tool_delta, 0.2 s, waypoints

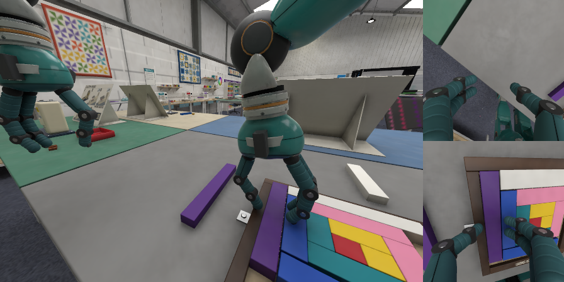R 103 176 186, 18 98 -11, 83 -21 -51, 36, tips 0 -27 146, 12 26 147, -12 26 147. L -280 86 248, 0 100 0, 99 0 15, 57, tips 0 38 145, 12 -36 147, -12 -37 147. Base. Camera 217, 0 33 94, 100 0 0

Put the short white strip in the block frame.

R500504482501501500499t500500500i500500500m500500500 L500500500500500499499t500500500i500500500m500500500 B500500500
